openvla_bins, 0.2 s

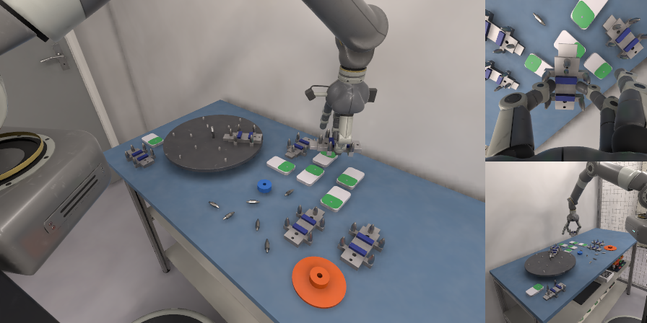R 264 -58 730, 4 79 61, 16 -61 78, 36, tips 0 -31 175, 30 95 176, 0 28 177, -30 99 175. Base. Camera 556, -5 -79 -61

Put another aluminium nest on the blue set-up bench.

156 143 106 129 147 141 36 128 128 128 128 128 128 128 128 128 128 128 128 128 128 128
